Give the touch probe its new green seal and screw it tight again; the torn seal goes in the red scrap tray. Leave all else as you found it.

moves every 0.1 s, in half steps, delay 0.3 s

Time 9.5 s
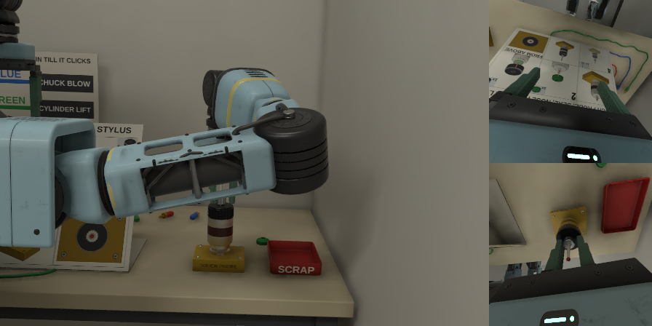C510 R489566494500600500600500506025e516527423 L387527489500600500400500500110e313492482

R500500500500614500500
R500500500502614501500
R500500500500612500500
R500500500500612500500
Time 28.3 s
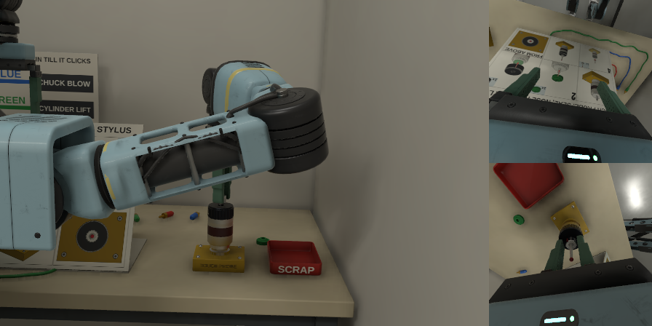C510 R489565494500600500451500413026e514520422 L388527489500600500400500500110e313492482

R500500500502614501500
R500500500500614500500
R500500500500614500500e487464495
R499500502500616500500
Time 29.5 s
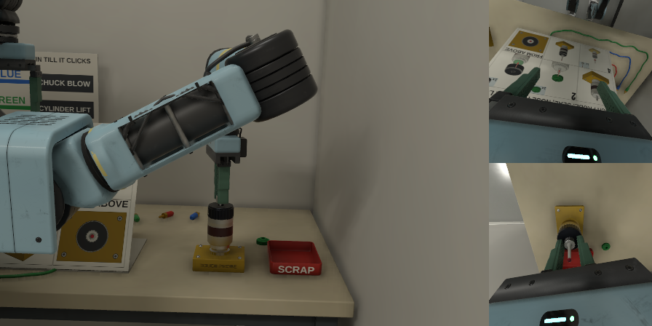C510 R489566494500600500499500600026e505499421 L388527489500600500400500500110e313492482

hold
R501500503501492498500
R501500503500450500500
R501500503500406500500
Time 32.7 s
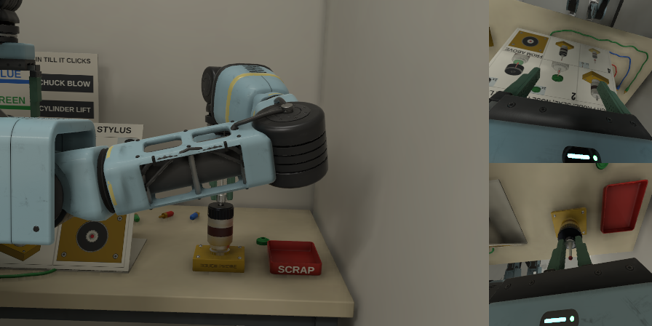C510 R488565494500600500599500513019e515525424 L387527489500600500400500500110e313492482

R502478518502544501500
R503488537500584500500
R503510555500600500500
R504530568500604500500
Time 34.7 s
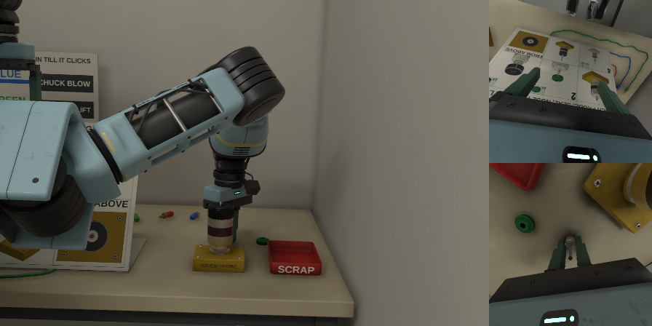C510 R492597523500600500436501423018e499508455 L387527488500600500400500500110e313492482

R500502500500500500514
hold
hold
hold
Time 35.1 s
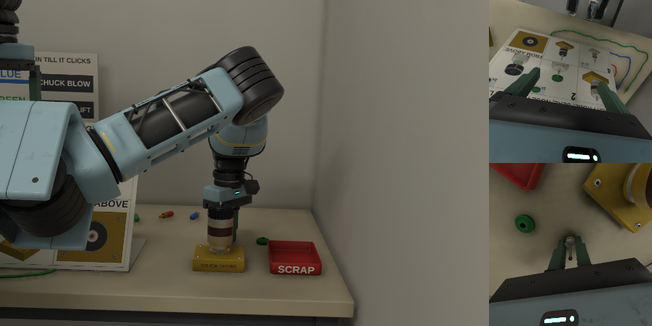C510 R492597523500600500436500423024e499508455 L387527489500600500400500500110e313492482

R501494498
R500470500
R500446500
R500434500
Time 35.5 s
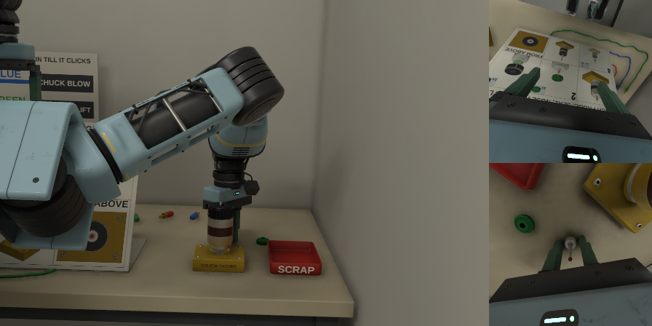C510 R492597523500600500436500423032e499507455 L387527489500600500400500500110e313492482

R501432498500508500533
R500434500500544500500
R498436499499584502500e475456493
R498438499499602502500e468450494
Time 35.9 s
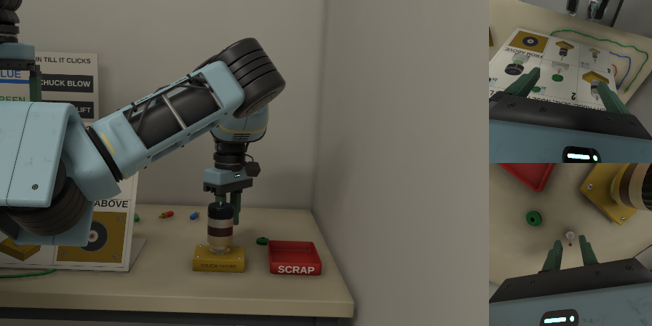C510 R492582523500600501431501428048e499503451 L388527489500600500400500500110e313492482

R498440495500604500500e469454492
R498448489500602500500e471456487
R498456482500600500500e484470479
R499464476500598500500e490476475
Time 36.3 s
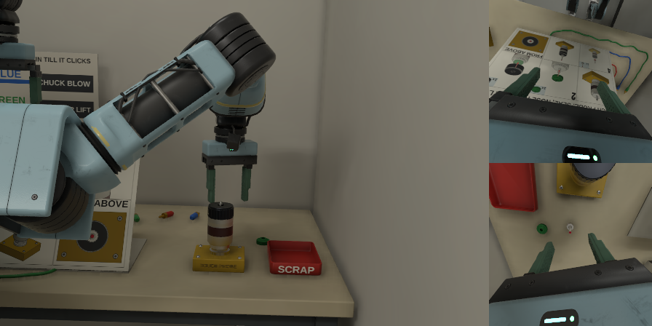C510 R492570522500600500401500486065e493493449 L387527489500600500400500500110e313492482

R496472471499598502500e489474472
R496476464500596500500e494476466
R497482456500596500500e501480460
R496490449500596500500e500482455
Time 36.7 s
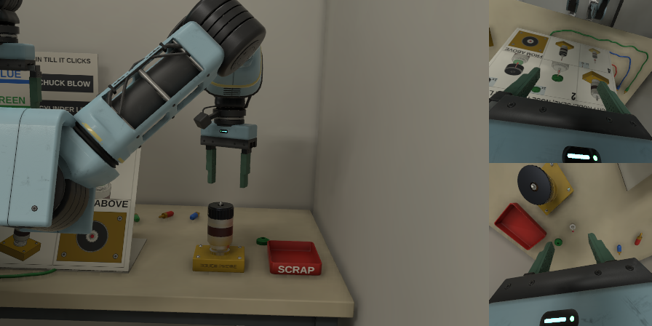C510 R491562517500600501418500557065e490487443 L388527489500600500400500500110e313492482

R495494447500596500500e494478453
R495496445499596502500e498484450
R495498445499596502500e507494447
R497506447500596500500e512500451
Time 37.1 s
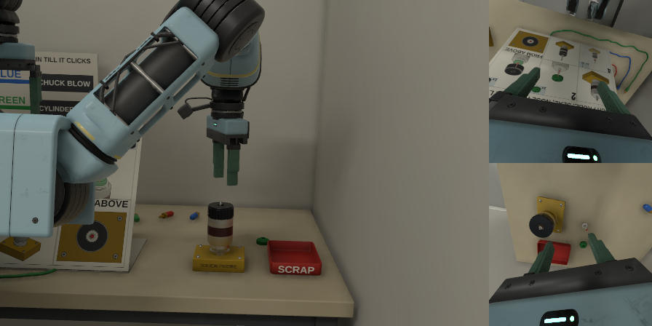C510 R490559507500600501477499597065e489482433 L388527489500600500400500500110e313492482

R498518461500596500500e508502469
R499532476500592500500e502500488
R498548489498560499500e516516502
R499554497e534536507
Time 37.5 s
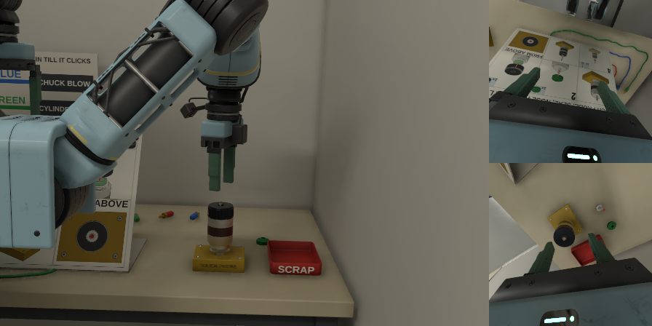C510 R489560496500600501548499588065e490481423 L388527489500600500400500500110e313492482

R503544499e535538505
R502526501502500501460e523524500
R500512500502500501460e511512500
R498504499500500500460e504504501
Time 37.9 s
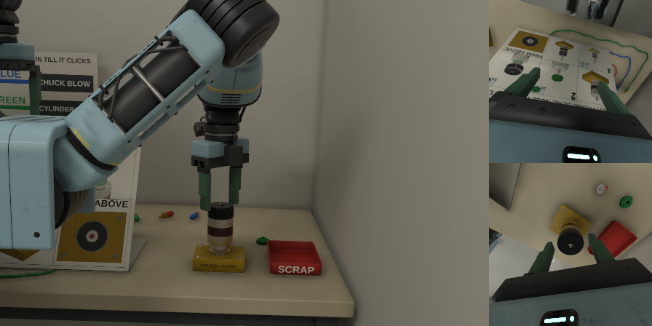C510 R489571494500600500569500572065e496487424 L388527489500600500400500500110e313492482

R503502503500500500490
R501502503500500500490
R501502503500500500490
hold
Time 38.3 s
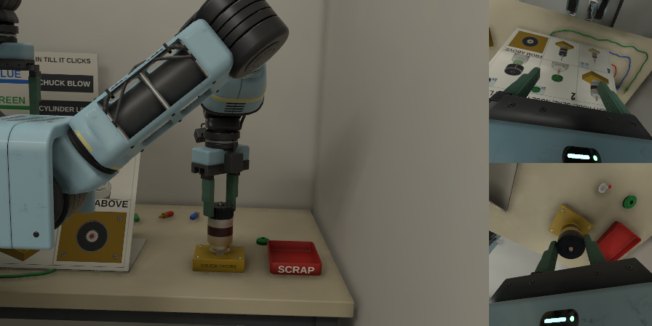C510 R488572494500600500569500572049e497488423 L387527489500600500400500500110e313492482

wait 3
R503502503500454500500
R504502501500408500500
R504502501500390500500
R506502502500388500500
R505502504500388500500e527542497
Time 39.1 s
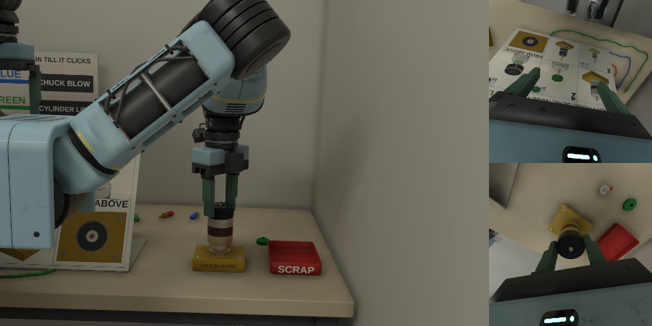C510 R488572494500600500551500586049e501493422 L387527489500600500400500500110e313492482

R505502504498388499500
R507502505498388499500
R507502505498388499500
R506502507499388497500
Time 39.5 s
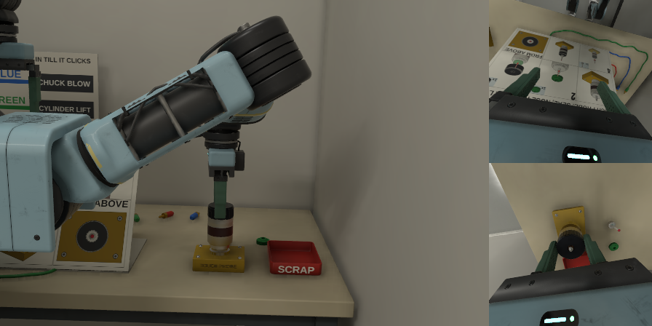C510 R488572494500600500470500595049e507502421 L387527488500600500400500500110e313492482

R506502507501388498500
R504502506501388498500
R503502508501388498500
R503502508501388498500
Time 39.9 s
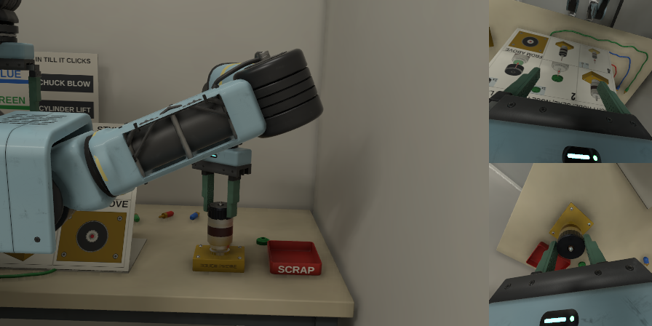C510 R488572493499600500409499542049e511511421 L387527488500600500400500500110e313492482

R502502507500390500500
R502502507500390500500
R500502506500388500500
R500502506500388500500
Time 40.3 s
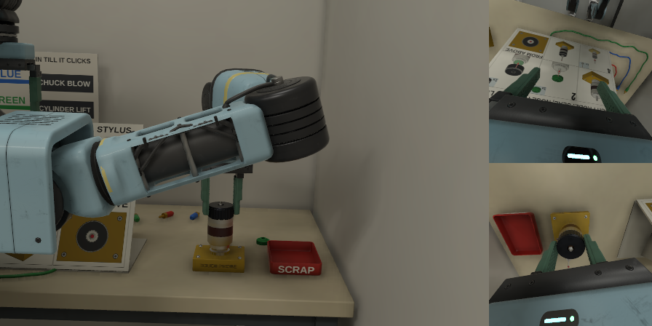C510 R489572494500600500408500460049e514519421 L388527488500600500400500500110e313492482

R499502504500388500500
R499502504500388500500
R497502503500386500500
R497502501500388500500
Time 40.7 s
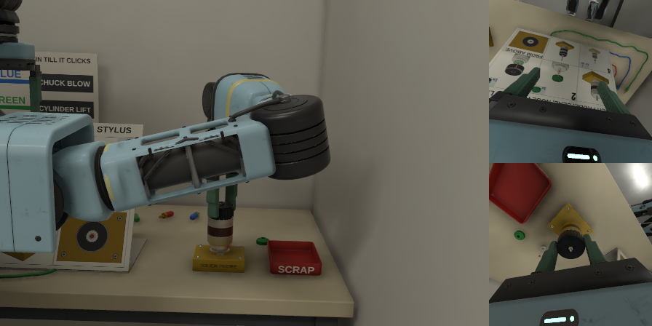C510 R489572494500600500467500406049e515524422 L388527489500600500400500500110e313492482

R497502501500388500500
R498502499500388500500
R498502499500388500500
R499502497498388499500
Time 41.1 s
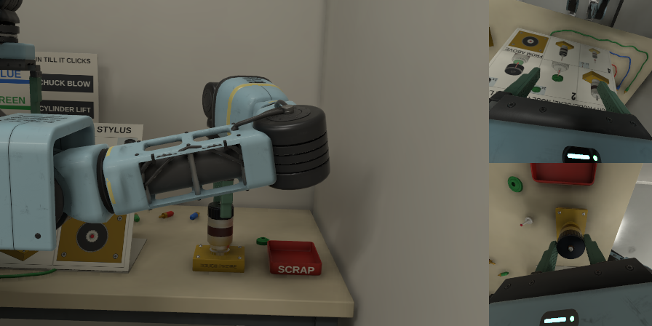C510 R489572495500600500548500412049e516526423 L388527489500600500400500500110e313492482

R499502497498394499500
R501502496498434499500
R501502496498476499500
hold
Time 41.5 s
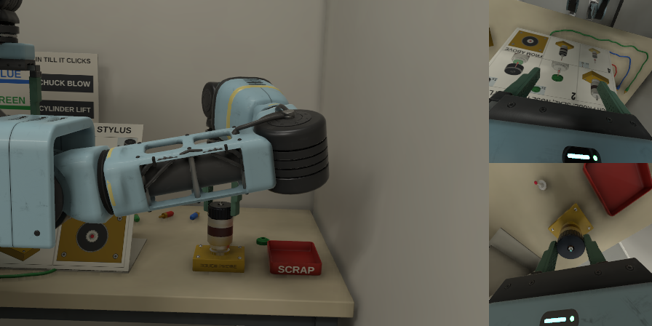C510 R488572495500600501597500476049e516528423 L387527489500600500400500500110e313492482

hold
R501502496498498499510
hold
hold
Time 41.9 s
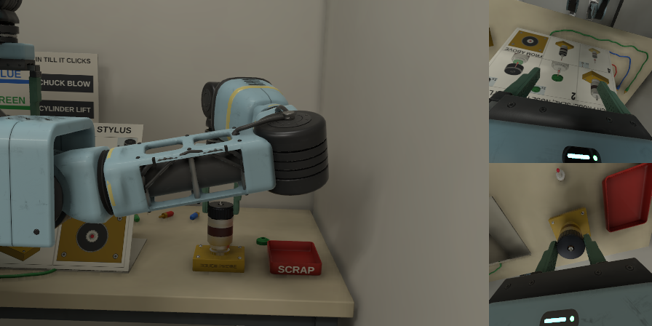C510 R488572495500600501600500495049e516528423 L387527489500600500400500500110e313492482

hold
R500500500500508500500
R500500500500548500500
R500500500500590500500
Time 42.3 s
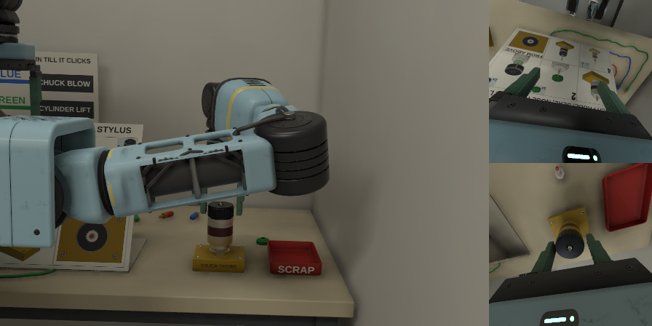C510 R489572494500600500600500496059e516528423 L388527489500600500400500500110e313492482

R500500500501608498500
R500500500501612498500
R500500500500614500500
R500500500500614500500
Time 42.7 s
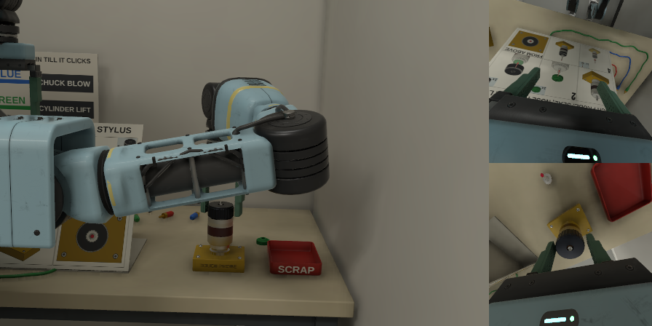C510 R489572494500600500588500452059e516527423 L388527489500600500400500500110e313492482

R500500500502612501500
R500500500502612501500
R500500500500612500500
R500498500500612500500
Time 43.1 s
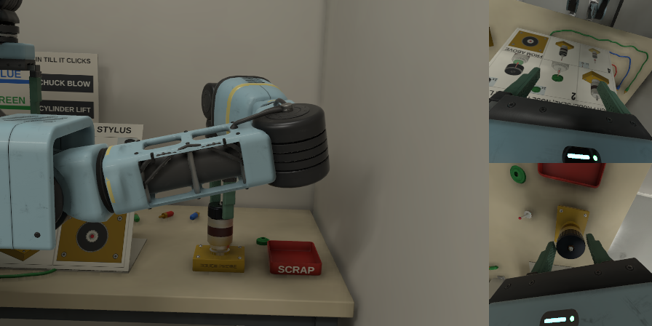C510 R489572494500600500521500402059e515524422 L388527489500600500400500500110e313492482

R500500500500614500500
R500500500500614500500e491468496
R499500502500612500500
R499498502500612500500
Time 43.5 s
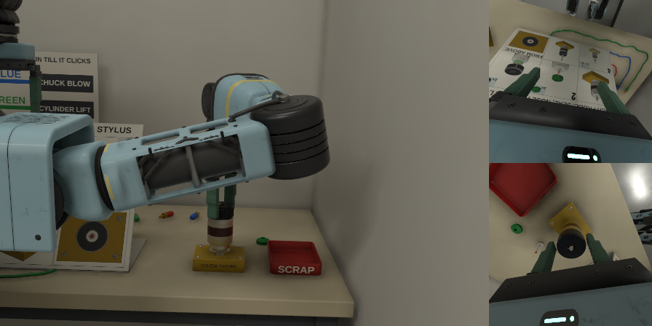C510 R489572494500600501441500420059e514521422 L387527489500600500400500500110e313492482

R500500500500612500500
R500500500502612501500
R500500500502614501500
R499500502500614500500
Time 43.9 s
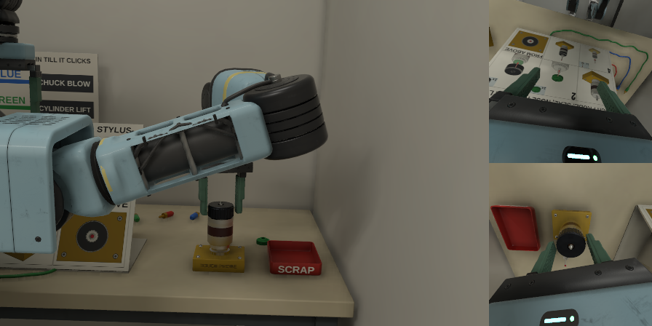C510 R489572495500600500400500492059e512513421 L387527489500600500400500500110e313492482

R499500502500612500500e480456501
R500500500500612500500
R500500500502612501500
R500500500502604501460
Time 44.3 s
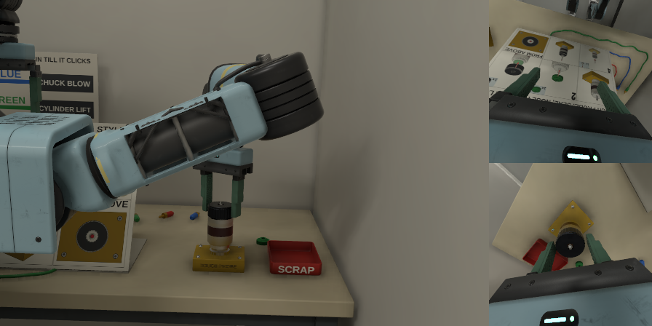C510 R489572495500600500429500571059e508505421 L388527489500600500400500500110e313492482

R500498500500566500460
R500500500500524500460
hold
hold
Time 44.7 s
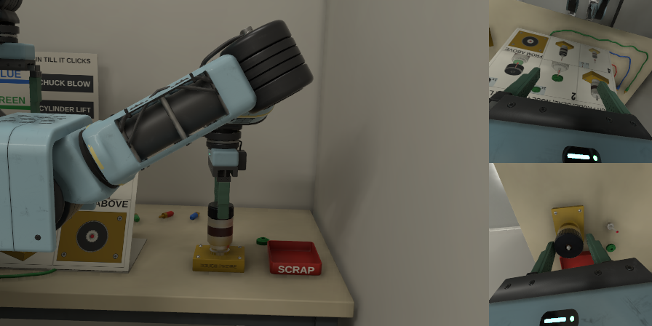C510 R489572494500600500500500600059e504498422 L388527489500600500400500500110e313492482

hold
R500498506503498499460
R500498506503498499490
R500498506503492499490
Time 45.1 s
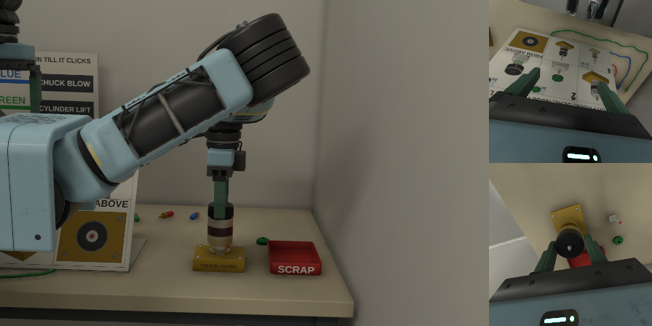C510 R489572494500600499505501600049e504498422 L388527489500600500400500500110e313492482

R500498504502452501490
R500498504500410500500
R500498504500390500500e520536499
R500498504500386500500
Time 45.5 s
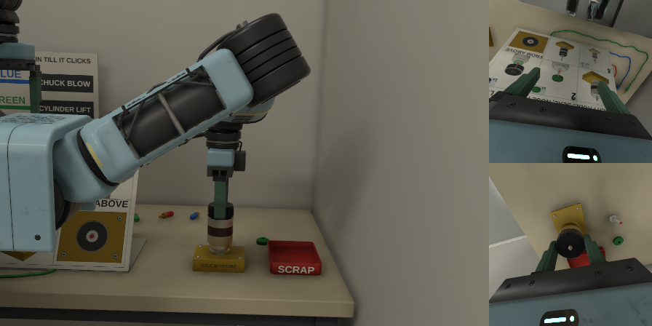C510 R489572494500600500498500600049e506500421 L388527489500600500400500500110e313492482

R500498504500384500500
R501498503500384500500
R501498503500386500500
R501498503500386500500
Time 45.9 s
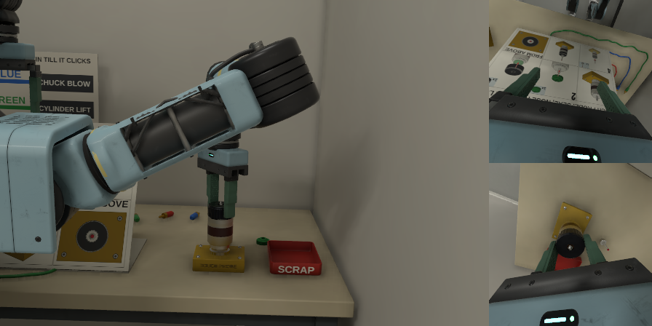C510 R489572494500600500426500567049e510508421 L387527489500600500400500500110e313492482

R501498503498386499500
R503498503498384499500
R504500501498384499500
R504500501498386499500
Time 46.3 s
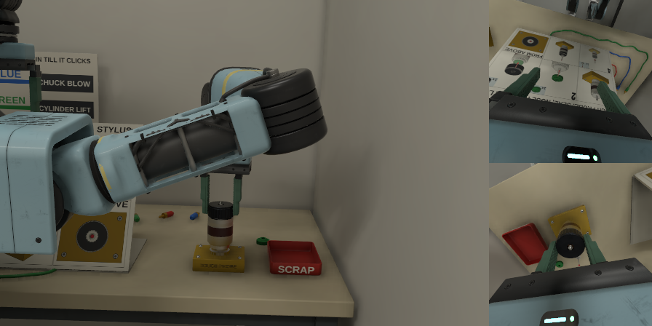C510 R488572494500600501401500488049e513517421 L388527489500600500400500500110e313492482

R504500501498386499500
R504500501498386499500
R504500501498386499500
R504500501498384499500
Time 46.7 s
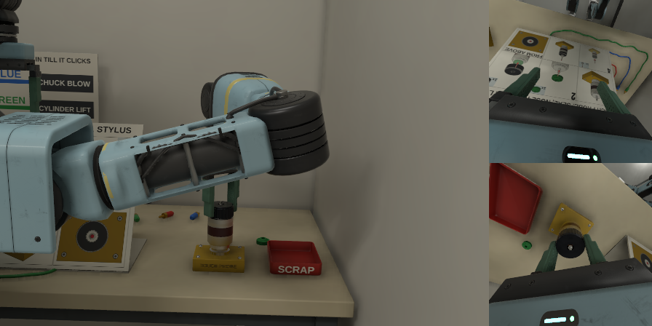C510 R488572494500600501444501417049e515523422 L387527489500600500400500500110e313492482

R504500501498384499500
R504500501498386499500
R504500501498386499500
R504500501499386497500
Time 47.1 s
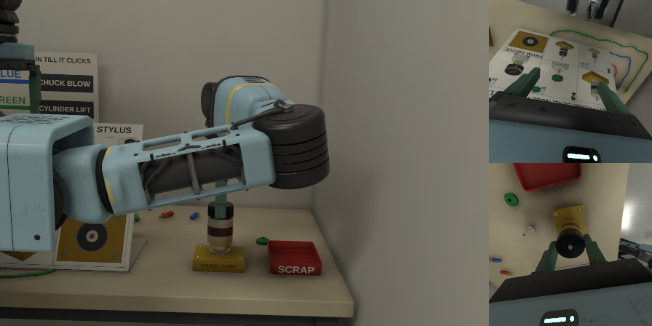C510 R488572494499600501537501407049e516527423 L387527489500600500400500500110e313492482

R504500501499386497500
R503500503499392497500
R503500503501432498500
R503500503501476498500
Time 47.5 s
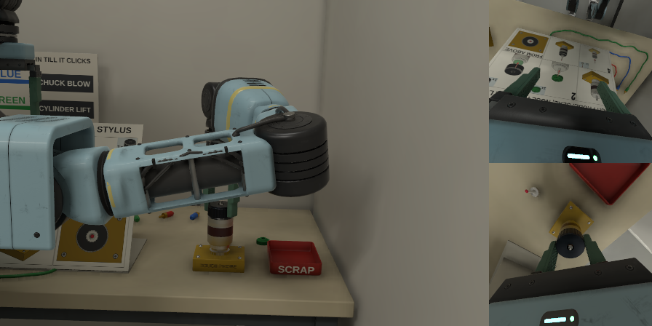C510 R488572494499600500590501456049e516528423 L387527489500600500400500500110e313492482

hold
hold
R503500503501498498510
hold
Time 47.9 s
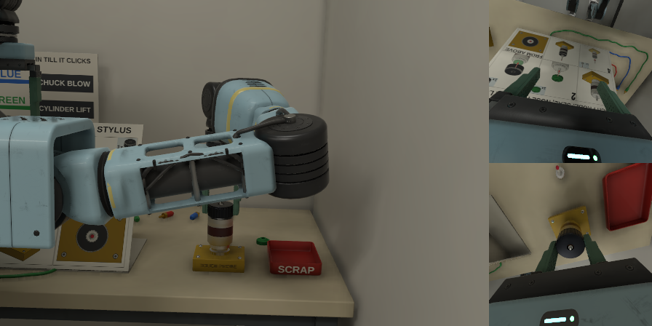C510 R488572494499600500600501495049e516529423 L387527489500600500400500500110e313492482

hold
hold
R501500498500526500500
R500500500500570500500
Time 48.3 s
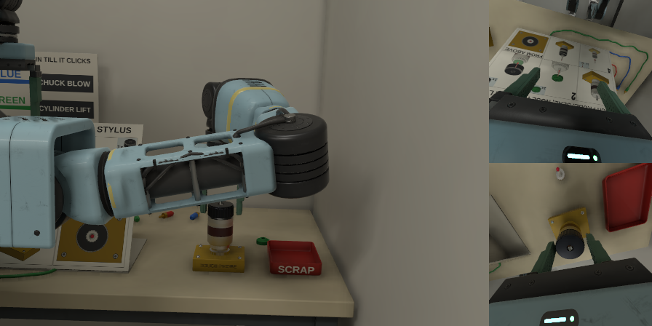C510 R489572495500600501600500496059e516528423 L388527489500600500400500500110e313492482

R500500500500602500500
R500500500500612500500
R500500500500614500500
R500500500500612500500
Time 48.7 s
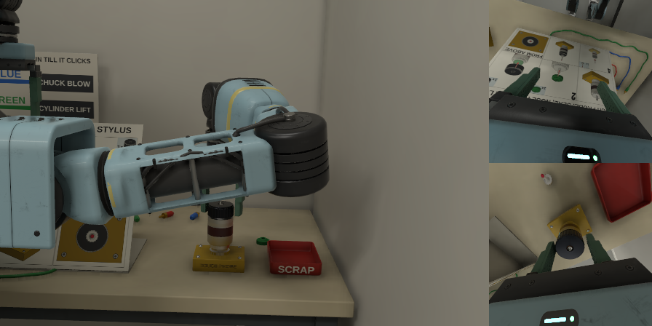C510 R489572495500600500588500452059e516528423 L388527489500600500400500500110e313492482

R500500500500612500500
R500500500500614500500
R500500500500614500500
R500500500500612500500
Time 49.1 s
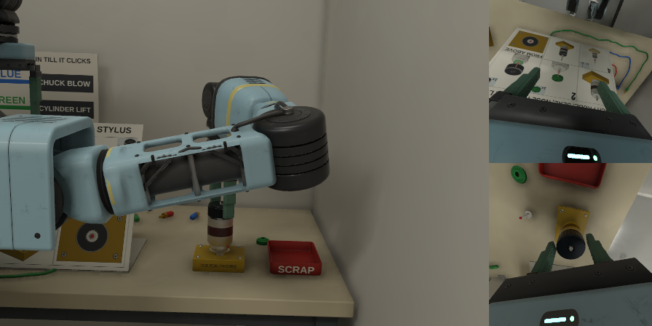C510 R489572495500600500522500402059e515525423 L388527489500600500400500500110e313492482

R500498500500612500500e493470495
R500498500500612500500
R498500499500612500500
R500502500500614500500
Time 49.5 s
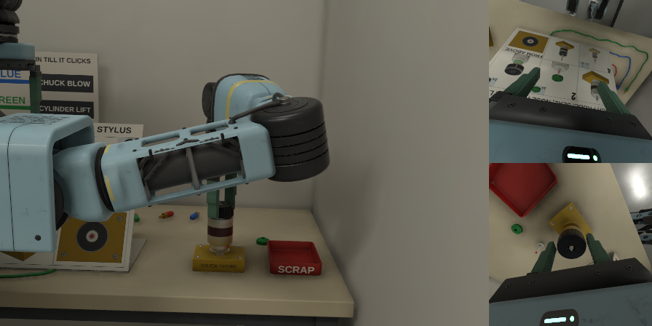C510 R489572494500600500432500427059e514521422 L388527489500600500400500500110e313492482

R499500502500614500500
R499498502500612500500
R500498500501612498500
R500500500502612501500
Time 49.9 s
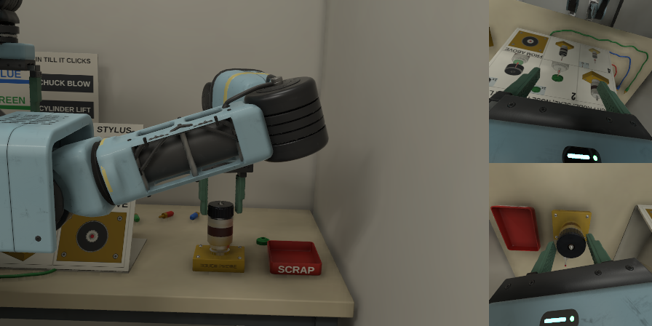C510 R489572495500600500400500503059e512515421 L388527489500600500400500500110e313492482

R497500501502612501500
R498500499500614500500e478456500
R500500500500614500500
R499500502502612501500
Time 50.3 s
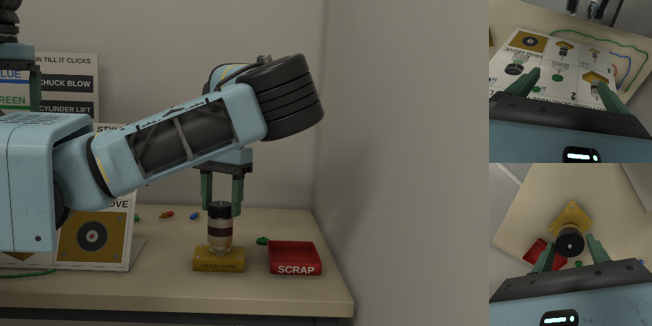C510 R489572495500600500429500570059e510508421 L388527489500600500400500500110e313492482

R499500502502586501460
R500500500500542500460
R499500504502510501460
R499500504502500501490
